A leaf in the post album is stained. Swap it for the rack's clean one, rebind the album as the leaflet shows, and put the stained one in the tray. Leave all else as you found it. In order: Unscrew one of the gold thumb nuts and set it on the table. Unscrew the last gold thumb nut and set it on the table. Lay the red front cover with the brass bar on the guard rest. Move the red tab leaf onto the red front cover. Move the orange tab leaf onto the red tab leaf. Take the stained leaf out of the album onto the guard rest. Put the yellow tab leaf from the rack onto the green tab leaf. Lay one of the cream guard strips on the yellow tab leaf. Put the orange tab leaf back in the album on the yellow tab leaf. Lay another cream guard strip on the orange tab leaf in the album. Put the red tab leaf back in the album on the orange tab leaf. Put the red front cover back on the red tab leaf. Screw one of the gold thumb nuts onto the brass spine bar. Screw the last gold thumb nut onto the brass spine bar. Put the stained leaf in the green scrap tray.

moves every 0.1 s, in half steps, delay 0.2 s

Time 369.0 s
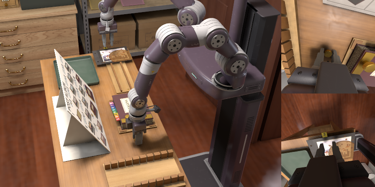C539 R462799731500600500596500527028e502690710 L501811562500600500473500596024e530691571

hold
L502498499500500500492
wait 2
L503486501
L505470504
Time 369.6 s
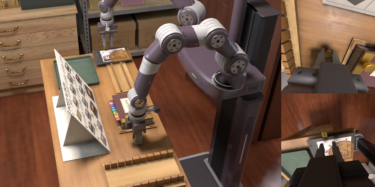C539 R462799731500600500596500527028e502690710 L501811562500600500473500596023e530691571

L507452508
L507440512
L510440522
L516450532
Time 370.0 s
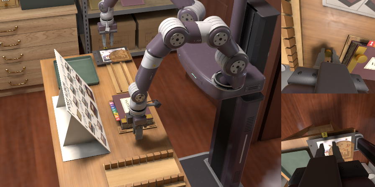C539 R462799731500600500596500527028e502690710 L501803564500600500473500596023e532686572

L519466545
L523482556
L527492567
L528496569
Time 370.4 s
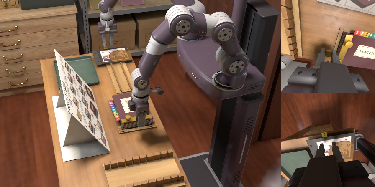C539 R462799731500600500596500527028e502690710 L504794573500600500473500596023e537677578

L526500557
L518502540
L510508522
L505512509
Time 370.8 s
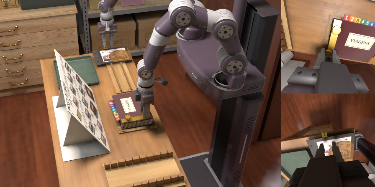C539 R462799731500600500596500527028e502690710 L509794586500600500473501596023e540674587

hold
hold
hold
L503502498
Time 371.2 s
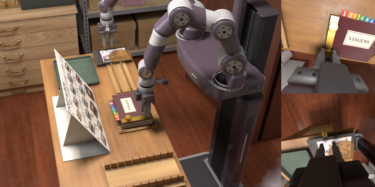C539 R462799731500600500596500527028e502690710 L509795588500600500473500596023e539675589

L505506497
L503508498
L504506500
hold
L502500499
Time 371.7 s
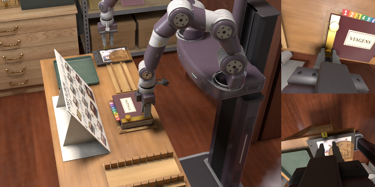C539 R462799731500600500596500527028e502690710 L510797588501600500473500596023e538676588

hold
hold
L502500499501544502500
L502500499501590502500
